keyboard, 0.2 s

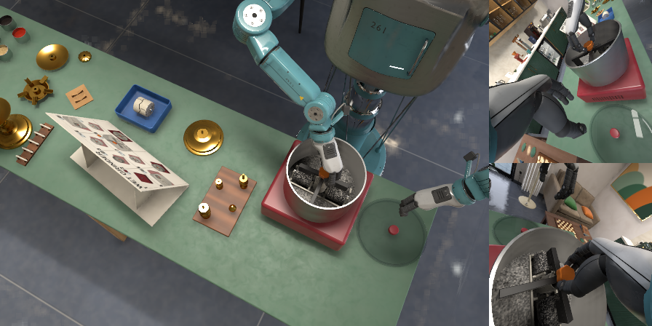R 223 1106 458, -1 100 0, 29 0 -96, 31, tips 16 22 124, 22 67 125, 4 69 125. L 455 1076 339, 0 100 0, 99 0 16, 56, tips 15 -11 124, 21 -82 125, 4 -82 125. Base. Camera 1360, -1 92 40, 100 2 0

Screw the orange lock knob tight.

R> e8 x15 L> x1
